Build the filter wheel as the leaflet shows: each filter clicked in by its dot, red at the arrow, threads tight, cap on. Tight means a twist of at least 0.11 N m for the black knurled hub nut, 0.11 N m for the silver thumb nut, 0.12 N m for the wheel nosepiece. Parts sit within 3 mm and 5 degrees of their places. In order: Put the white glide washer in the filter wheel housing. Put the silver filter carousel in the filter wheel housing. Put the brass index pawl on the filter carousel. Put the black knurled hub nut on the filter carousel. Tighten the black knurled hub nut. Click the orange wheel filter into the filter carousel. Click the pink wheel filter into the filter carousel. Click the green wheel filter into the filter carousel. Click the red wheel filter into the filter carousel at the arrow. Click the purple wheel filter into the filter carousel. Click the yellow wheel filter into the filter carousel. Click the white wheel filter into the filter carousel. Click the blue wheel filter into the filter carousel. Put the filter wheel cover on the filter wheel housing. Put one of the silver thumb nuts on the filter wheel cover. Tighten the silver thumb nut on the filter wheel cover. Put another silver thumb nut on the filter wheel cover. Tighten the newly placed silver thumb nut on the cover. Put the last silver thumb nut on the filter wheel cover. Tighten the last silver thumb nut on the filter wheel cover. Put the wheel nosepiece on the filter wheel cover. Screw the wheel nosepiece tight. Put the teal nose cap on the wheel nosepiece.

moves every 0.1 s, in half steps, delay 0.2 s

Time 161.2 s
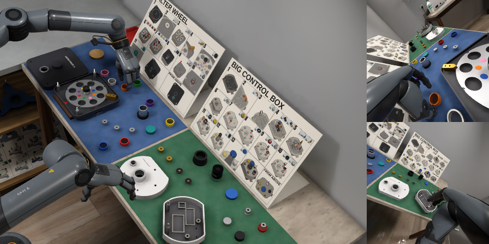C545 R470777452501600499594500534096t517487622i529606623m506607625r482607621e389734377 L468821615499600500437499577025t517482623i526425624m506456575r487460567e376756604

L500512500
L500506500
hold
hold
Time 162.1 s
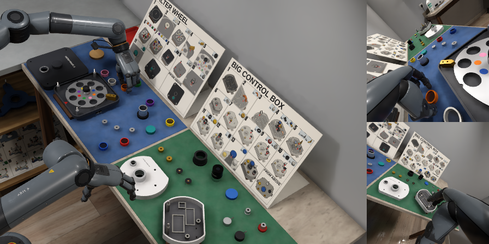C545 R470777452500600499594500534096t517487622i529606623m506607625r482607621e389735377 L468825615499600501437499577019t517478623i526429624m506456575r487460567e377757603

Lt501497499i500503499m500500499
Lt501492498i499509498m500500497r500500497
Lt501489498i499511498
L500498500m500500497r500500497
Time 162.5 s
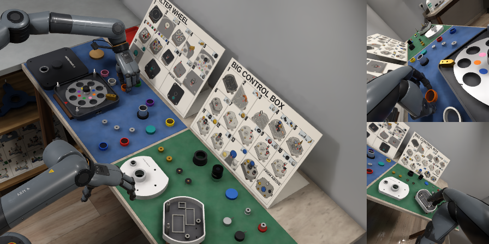C545 R470777452500600499594500534096t517487622i529606623m506607625r482607621e389735377 L468825615499600501437499577015t517475623i525431624m506456574r487460567e377757603

L500494500t501490498i499510498m500500497r500500497
L501486502t502489498i499511497m500500497r500500497
L500476500m500500497r500500497
L500468500m500500497r500500497
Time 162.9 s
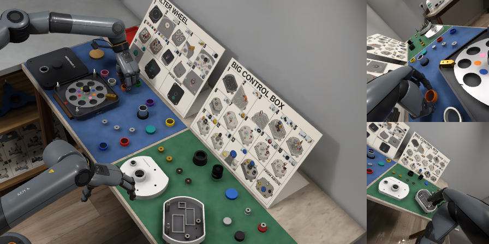C545 R470777452500600499594500534096t517487622i529606623m506607625r482607621e389735377 L468824615499600501437499577013t516474623i525433625m506456570r487460562e377757603

L498456499
L493446496m500500497r500499498
L479448485e467462515
L463458473e448456523
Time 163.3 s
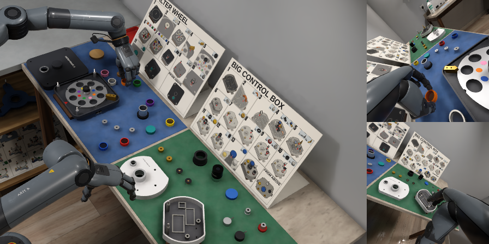C545 R470777452500600499594500534096t517487622i529606623m506607625r482607621e389735377 L468816615500600501437499577013t516474623i525433625m506456566r487460559e376754604

L451476460m500499498r500499499
L447492452
L447500451
L452500453
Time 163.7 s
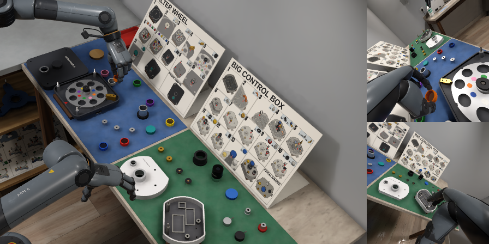C545 R470777451500600499594500534096t517487622i529606623m506607625r482607621e389735377 L460809608500600501436499577014t516474623i525433625m506455564r487458557e365746608

L458504460
L464508468
L473520478e478492504
L484528486
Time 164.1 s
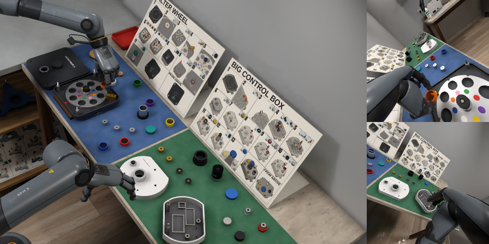C545 R470777451500600499594500534096t517487622i529606623m506607625r482607621e389735377 L450810598500600501436499577014t516474623i525433625m506455563r487458557e353742612

L494528493
L499524498
L500516500
L500510500
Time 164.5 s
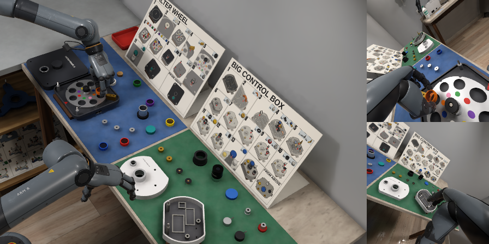C545 R470777452501600499594500534096t517487622i529606623m506607625r482607621e389734377 L447815596499600501436499577014t516474623i525433625m506455563r487458557e350742613

Lt504489498r500499499
hold
hold
L501500502
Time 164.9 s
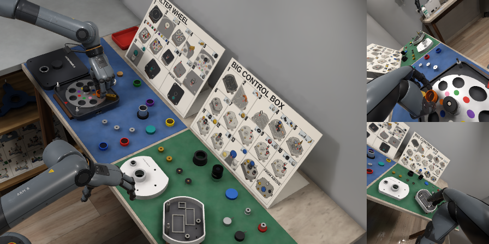C545 R470777452501600499594500534096t517487622i529606623m506607625r482607621e389734377 L447817596500600501437499577014t517474623i525433625m506455563r486457557e350743613

L499502502
hold
L500502500
L502504499
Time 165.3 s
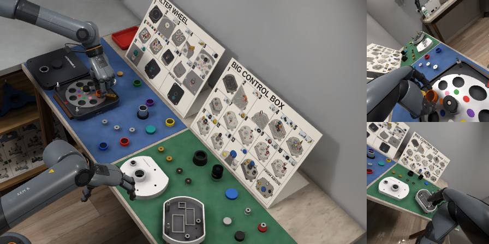C545 R470777452501600499594500534096t517487622i529606623m506607625r482607621e389734377 L447817596499600501437499577014t517474624i525433625m506455563r486457556e350743613

L502504499
L502504499
hold
L500502500
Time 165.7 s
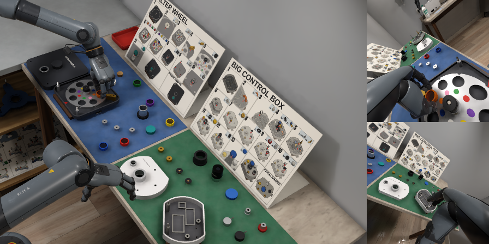C545 R470777452500600499594500534096t517487622i529606623m506607625r482607621e389734377 L447818596499600501437499577014t517474624i525433625m506455563r486457556e351743613

L500502500
L500504500t501489497
L500504500
hold
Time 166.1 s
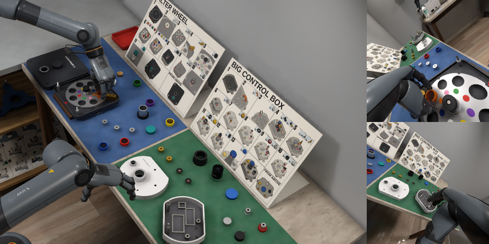C545 R470777452501600499594500534096t517487622i529606623m506607625r482607621e389734377 L447818596500600501437499577014t517475624i525433625m506455563r486457556e351743613

L500506500
hold
L500500500
hold
hold
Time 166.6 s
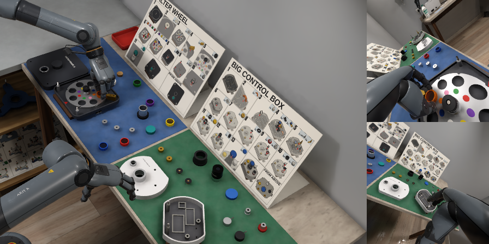C545 R470777451501600499594500534096t517487622i529606623m506607625r482607621e389734377 L447818596500600501436499577014t517475623i525433624m506455563r486457556e351743613

hold
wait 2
Lt501493499i499507499
L498500501t500498500i500502500
Lt500501500i500499500
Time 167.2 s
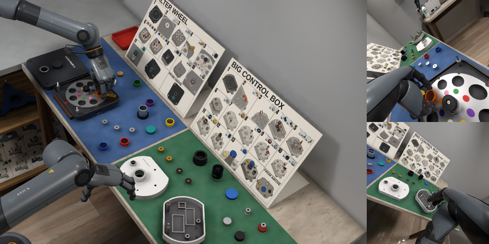C545 R470777452501600499594500534096t517487622i529606623m506607625r482607621e389734377 L447818596499600501437499577014t516474623i525433624m506455563r486457556e351743613

Lt500501500i500499500
Lt500502500i500498500
Lt500502500i500497500
Lt500503500
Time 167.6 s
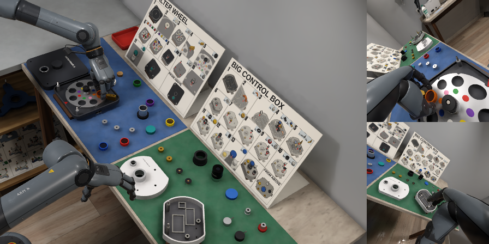C545 R470777452501600499594500534096t517487622i529606623m506607625r482607621e389734377 L447818596500600501437499577017t516476623i525432625m506455563r486457556e351743613

Li500497500
hold
Lt501501500
hold
L500494500
L502488499
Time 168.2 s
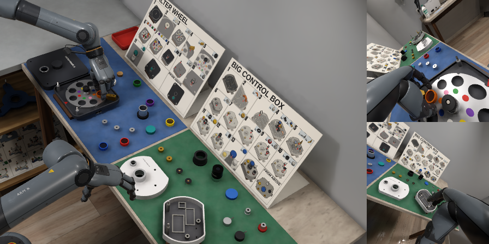C545 R470777452501600499594500534096t517487622i529606623m506607625r482607621e389734377 L447818596499600501437499577021t516479623i526428625m506455563r486457556e351743613

L502482499m500501504r500501503
L502484499m500500506r500501505
L500490500m500500506r500501505
Lm500500506r500501505
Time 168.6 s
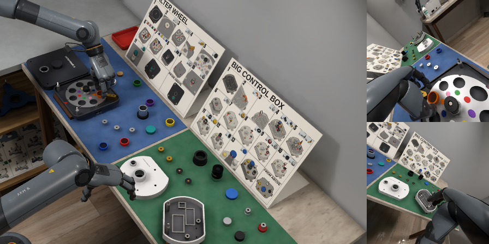C545 R470777452500600499594500534096t517487622i529606623m506607625r482607621e389734377 L447816596500600501437499577021t517479623i526428625m506456565r487458558e350743613

L500500500m500500505r500501505
Lt500497500i499503500m500501505r500501505
Lt500491500i499509500
Lt500489500i499512500
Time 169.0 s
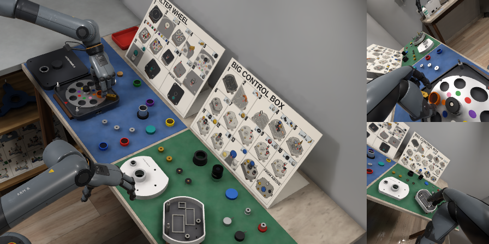C545 R470777452501600499594500534096t517487622i529606623m506607625r482607621e389734377 L447815596500600501437499577021t517479623i526428625m506456573r487459565e350743613

Lt500499500i500502500
Lt500502500i500501500
Lt500497500i500503500
Lt500496500
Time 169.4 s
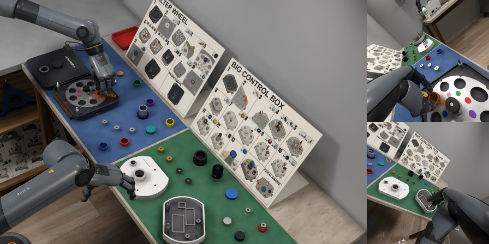C545 R470777452501600499594500534096t517487622i529606623m506607625r482607621e389734377 L447815596500600501437499577009t517472623i525436625m506457575r487460567e350743613

Lt500495500
Li500503499
Lt500501500i500501500
Lt500499500i500502500
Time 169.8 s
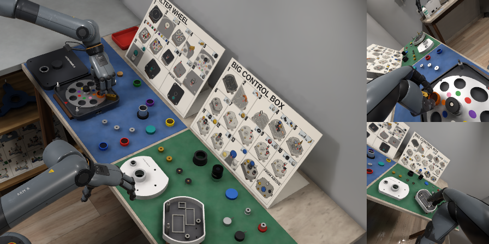C545 R470777452501600499594500534096t517487622i529606623m506607625r482607621e389734377 L447815596499600501437499577004t517468623i525440625m506457575r487460567e350743613

Li500499500
Li500499500
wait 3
L500502500
L499504498
L500504500
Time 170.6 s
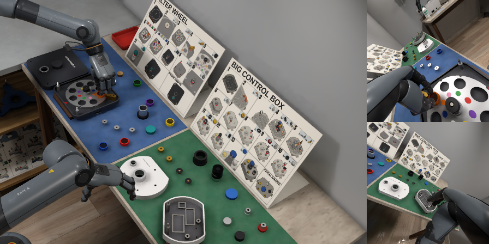C545 R470777452501600499594500534096t517487622i529606623m506607625r482607621e389734377 L447815596500600501437499577002t517467623i525440625m506457575r487460567e350743613

L500504500
L500504500
L500506500
L501506502
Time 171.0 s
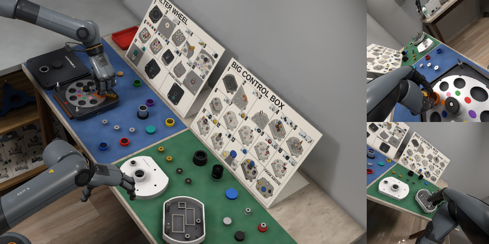C545 R470777452501600499594500534096t517487622i529606623m506607625r482607621e389734377 L447816596500600501437499577002t517467623i525440625m506457575r487460567e350743613

L501506502
L501508502
L501510502
hold
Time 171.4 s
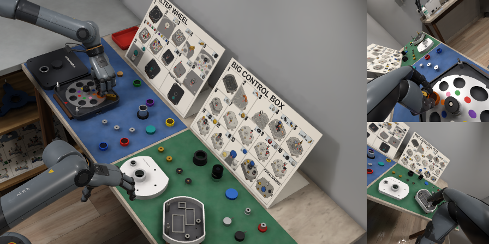C545 R470777451501600499594500534096t517487622i529606623m506607625r482607621e389734377 L447816596500600500437499577002t517467624i525440625m506457575r487460567e351743613

L499512502
L499514502t500499500
L499516502
L499518502
L499520502
Lt501498500i500499501
L501502504500500500500
hold
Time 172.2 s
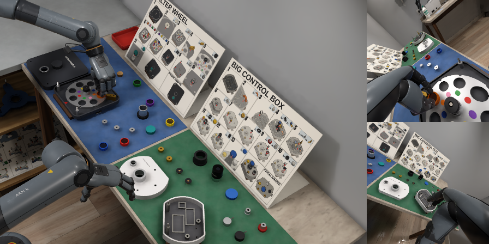C545 R469777451501600499594500534096t517487622i529606623m506607625r482607621e389734377 L447816596500600500436500577003t517468624i525441625m506457575r487460567e351743613

L501504502i500499500
hold
Li500499500
hold
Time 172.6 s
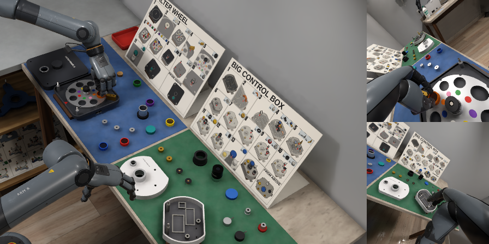C545 R470777452501600499594500534096t517487622i529606623m506607625r482607621e389734377 L447816596501600500436500577002t517467624i525440625m506457575r487460567e350743613

L498502501501502502500t499501499i500497500
L498496501t499502499i500496500
L498486501t499503500i500496500
L500472500t500508500i501492500
L501462504500496500500t500505501i500497500
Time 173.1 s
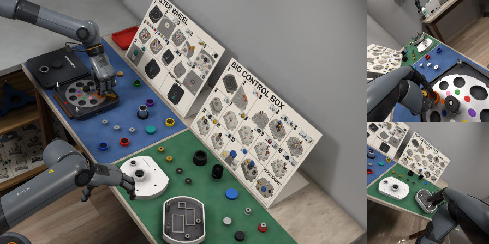C545 R470777452501600499594500534096t517487622i529606623m506607625r482607621e389734377 L447816596500600501437499578004t517467623i525438625m506457575r487460567e350743613

L501462518500488500500t500508500i500494500
L500468535500480500500t500504500i500499500
L498484552500472500500t500508500i500494500
L496500559500466500500
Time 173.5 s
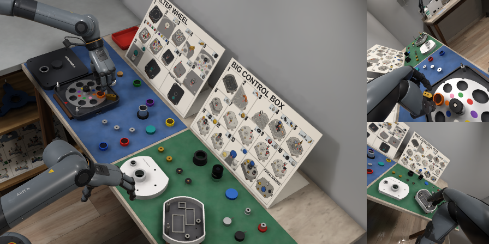C545 R470777451501600499594500534096t517487622i529606623m506607625r482607621e389734377 L447809598500600501434499575014t516474624i525432625m506457575r487460567e348742613

L495506564500464500500e480494502
L497506565500464500500e485494500
L499506563502466499500i500499500e486498502
L497506563502466499500e486500502
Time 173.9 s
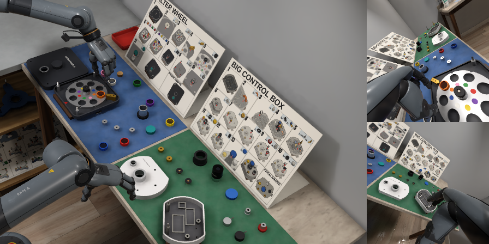C545 R470777452501600499594500534096t517487622i529606623m506607625r482607621e389734377 L446808610499600500418499557024t516482624i526426625m506457575r487460567e344740613

L497506563500466500500e492498500
L498510561500468500500
L501516554502472499500
L497526542502476499500
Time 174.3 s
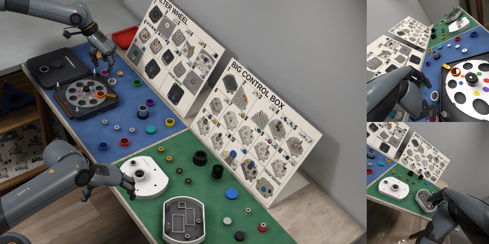C545 R470777452500600499594500534096t517487622i529606623m506607625r482607621e389734377 L446809624499600500406499534025t516482624i526425625m506457575r487460567e341740614

L497538528500482500500
L498544515500490500500
L500544506
L501538502
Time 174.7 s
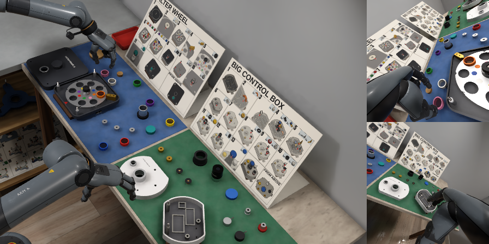C545 R470777452501600499594500534096t517487622i529606623m506607625r482607621e389734377 L446814633499600500401499517025t516482624i526425625m506457575r487460567e341742614

L500530500
L500522500
L498516501
L498508501
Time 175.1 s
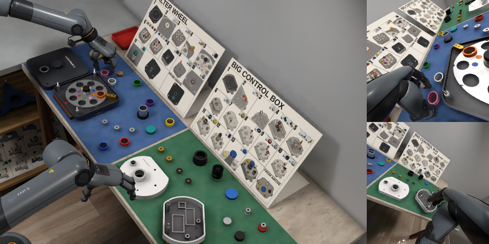C545 R470777452501600499594500534096t517487622i529606623m506607625r482607621e389734377 L446823634499600500401499515025t516482624i526425625m506457575r487460567e343744614

hold
hold
L500500500t501496500i500504500
Lt500490500i499509500
Lt501497500i500503500r500500499
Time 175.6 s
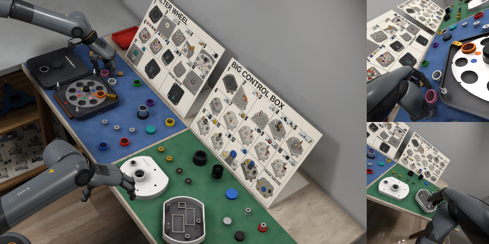C545 R470777452501600499594500534096t517487622i529606623m506607625r482607621e389734377 L445825634499600500401499515025t516482624i526425625m506457575r487460567e344745614

Lt500493499i499507499m500500498r500500498
Lt500498499i500504499m500500499r500500499
Lt500494499i499508498m500500499r500500499
Lt501490498i499511497m500500497r500500497
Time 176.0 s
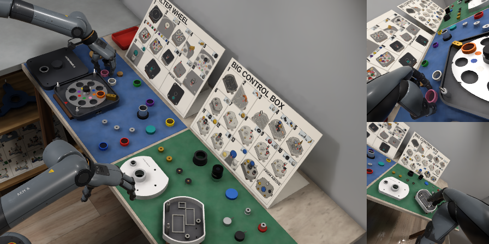C545 R470777452501600499594500534096t517487622i529606623m506607625r482607621e389734377 L445825634499600500401499515016t517476624i525431625m506456575r487459566e344745615

Lt502488498i499511497
Lm500500497r500500497
Li499511497m500500497r500500497
Lm500500497
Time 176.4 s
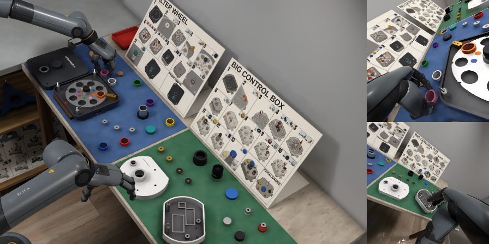C545 R470777452500600499594500534096t517487622i529606623m506607625r482607621e389734377 L445825634499600500401499515014t516475623i525434625m506456572r487459563e344745615

Lm500500497r500500497
hold
Lm500500497r500499497
L500494500
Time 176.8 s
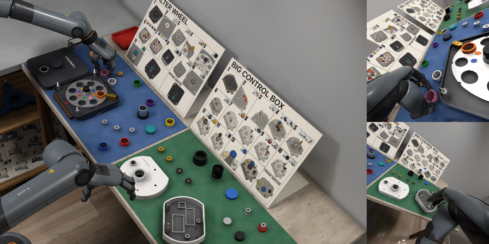C545 R470777452501600499594500534096t517487622i529606623m506607625r482607621e389734377 L445825634499600500401499515014t516475623i525433625m506456568r487459560e344745615

L502486499
L502476499m500499498r500499499
L501466498
L499454496e491480496
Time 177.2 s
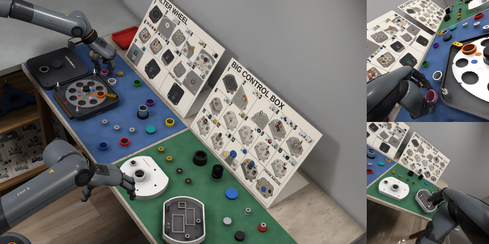C545 R470777452500600499594500534096t517487622i529606623m506607625r482607621e389734377 L446824634499600500401499515014t516475623i525433625m506456565r487458557e343745614

L500446492
L499442482
L499444467500498500500
L495464445
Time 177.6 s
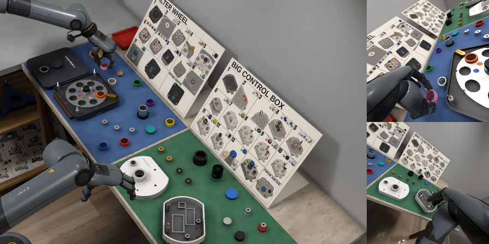C545 R470777452501600499594500534096t517487622i529606623m506607625r482607621e389734377 L446815633499600500401499515014t516475623i525433625m506455564r486458556e341741614

L491486432500496500500
L494498427500496500500
L496500426500496500500
L494500427
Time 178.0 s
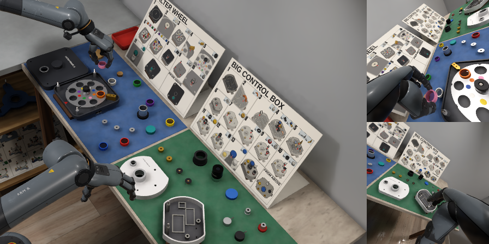C545 R470777451500600499594500534096t517487622i529606623m506607625r482607621e389734377 L445807623499600501401499513014t516475623i525433625m506455564r486458556e336738613

L492498427498496501500e489490497
L492498427498496501500
L493498429500496500500
L494502433500496500500
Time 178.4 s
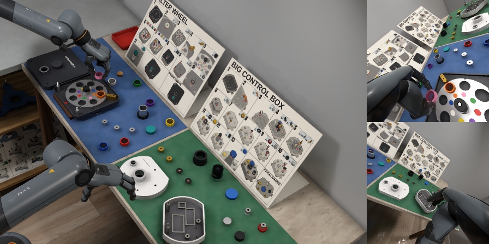C545 R470777452500600499594500534096t517487622i529606623m506607625r482607621e389734377 L444806607499600500401499510014t516475623i525434625m506455564r486458556e333737613

L494506441
L493520452498498501500
L494530464
L497534480
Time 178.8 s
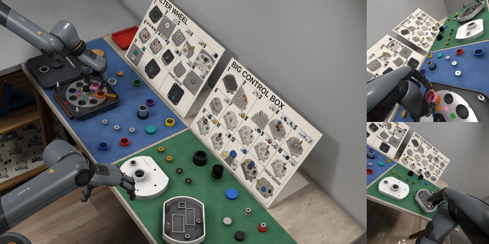C545 R470777451500600499594500534096t517487622i529606623m506607625r482607621e389734377 L442807592499600501400499508014t516475623i525434625m506455564r486458556e333737613

L500534492
L499528498
L500522500t503488497
L501514502
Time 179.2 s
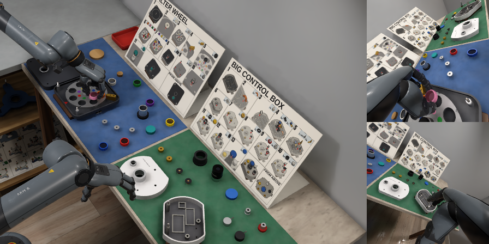C545 R470777452501600499594500534096t517487622i529606623m506607625r482607621e389734377 L442814587499600500400499507014t516475623i525433625m506455564r486458556e335738613

L499508502
L498504501
hold
hold
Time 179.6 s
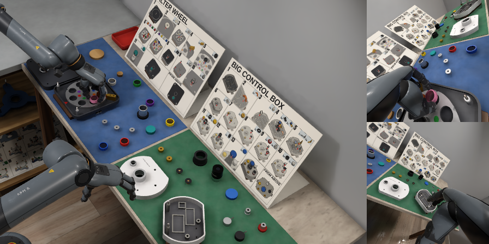C545 R470777452501600499594500534096t517487622i529606623m506607625r482607621e389734377 L441817587499600500400499507014t517475623i525433625m506455564r486458556e336739614

hold
L498500501
L494502502
hold
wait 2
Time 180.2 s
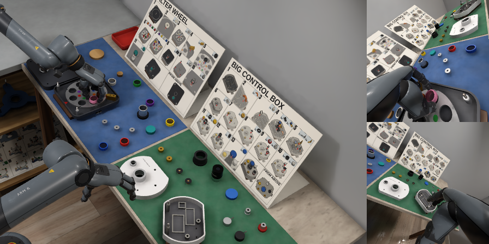C545 R470777452500600499594500534096t517487622i529606623m506607625r482607621e389734377 L441817587499600500400499507014t517475623i525433625m506455564r486458556e335739614

hold
L498502501
L498504501
L498504501
L498504501
L500504500
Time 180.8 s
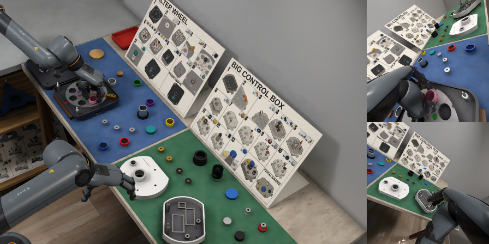C545 R470777452501600499594500534096t517487622i529606623m506607625r482607621e389734377 L440818588499600500400499507014t517475623i525433625m506455564r486458556e335740614

L500504500
L500506500
L500500500
hold
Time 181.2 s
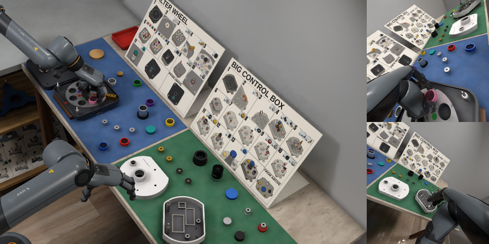C545 R470777451501600499594500534096t517487622i529606623m506607625r482607621e389734377 L440818587499600500400499507014t517475623i525433625m506455564r486458556e335740614

hold
hold
hold
hold
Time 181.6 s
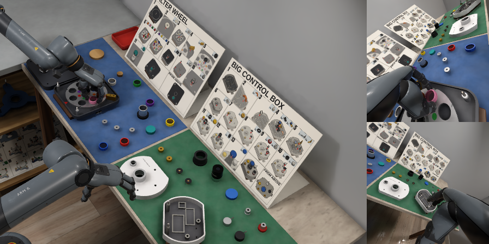C545 R470777452500600499594500534096t517487622i529606623m506607625r482607621e389734377 L440818587499600500400499507014t517475623i525433625m506455564r486458556e335740614

Lt501494499i499506499
Lt500499500i500501500
Lt500501500i500499500
Lt500502500i500499500
Lt500502500i500498500
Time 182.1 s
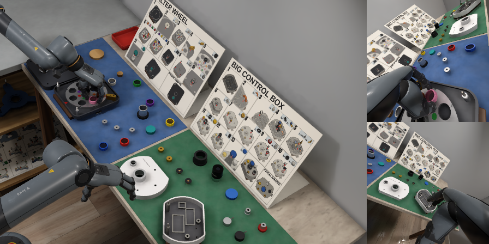C545 R470777452501600499594500534096t517487622i529606623m506607625r482607621e389734377 L440818587499600500400499507015t517475623i525432625m506455564r486458556e335740614

Lt500503500i500498500
Li500498500
Li500498499
hold
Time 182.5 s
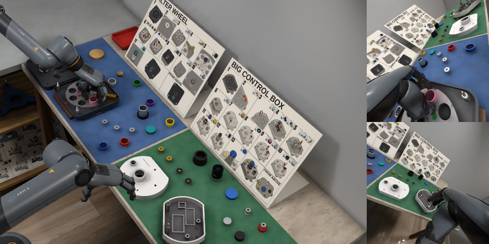C545 R470777452501600499594500534096t517487622i529606623m506607625r482607621e389734377 L440818587499600500400499507018t516477623i526430625m506455564r486458556e335740614

Li500499500m500501503r500501503
L500496500m500501507r500502506
L500490500m500501507r500502506
L500484500t501496500i500504500m500500508r500501507
